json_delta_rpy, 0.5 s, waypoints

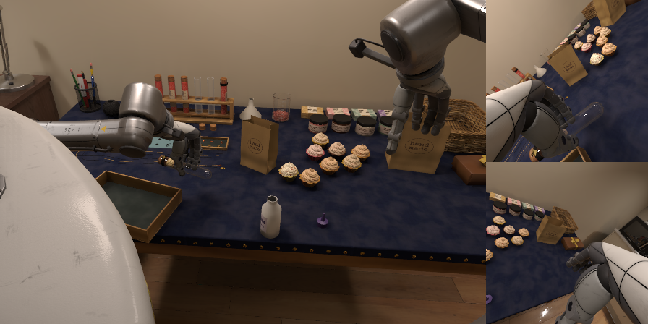R 696 16 310, 0 0 -100, 100 0 0, 104, tips 9 -10 133, 25 112 135, 7 113 135, -11 113 131. L 479 428 119, 1 0 -100, -95 -32 -1, 19, tips 15 -30 134, 25 -64 135, 6 -65 136, -11 -65 131. Camera 78 -228 631, 56 62 -55, 75 -66 2

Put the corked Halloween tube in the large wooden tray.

{"right": {"position": {"x": 0.9, "y": 0.2, "z": -1.0}, "rotation": {"roll": 0.0, "pitch": -0.1, "yaw": 0.0}}, "left": {"position": {"x": -70.8, "y": 42.6, "z": -5.3}, "rotation": {"roll": -0.1, "pitch": 0.2, "yaw": 0.3}, "grip": 0.03, "thumb": {"thumb_x": -0.5, "thumb_y": -21.1, "thumb_z": -6.1}, "index": {"index_x": -1.3, "index_y": 11.4, "index_z": -3.8}, "middle": {"middle_x": -0.2, "middle_y": 5.1, "middle_z": -2.0}, "ring": {"ring_x": 0.2, "ring_y": 3.6, "ring_z": -1.1}}}
